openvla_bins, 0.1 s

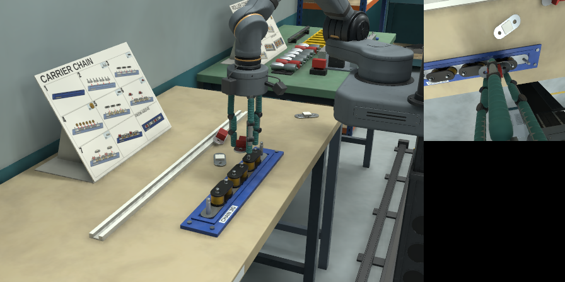R 87 5 1362, 1 92 38, -18 -38 91, 48. Base. Camera 1471, 0 -92 -39

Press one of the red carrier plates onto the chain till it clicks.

129 133 126 127 133 129 79 128 128 128
